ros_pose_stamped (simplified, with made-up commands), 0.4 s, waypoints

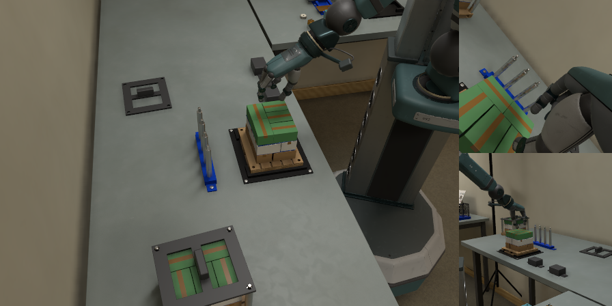R 287 -424 161, 2 -21 -98, 53 -83 19, 24, tips 15 19 124, 15 73 125, 7 43 74. Base. Camera 1054 -329 769, -67 -18 -72, -25 97 -1
pose: {position: {x: 0.2869, y: -0.4244, z: 0.1610}, orientation: {x: 0.955, y: 0.277, z: -0.019, w: 0.105}}
gripper: {position: 0.0242}
thumb: {thumb_x: 0.0153, thumb_y: 0.0190, thumb_z: 0.1243}
index: {index_x: 0.0153, index_y: 0.0731, index_z: 0.1255}
middle: {middle_x: 0.0066, middle_y: 0.0432, middle_z: 0.0741}
base: {forward: 0.0000, left: 0.0000, turn_left: 0.000}

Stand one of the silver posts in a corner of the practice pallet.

pose: {position: {x: 0.3749, y: -0.4880, z: 0.1645}, orientation: {x: 0.952, y: 0.301, z: -0.013, w: 0.051}}
gripper: {position: 0.0163}
thumb: {thumb_x: 0.0153, thumb_y: 0.0251, thumb_z: 0.1244}
index: {index_x: 0.0154, index_y: 0.0684, index_z: 0.1255}
middle: {middle_x: 0.0066, middle_y: 0.0432, middle_z: 0.0742}
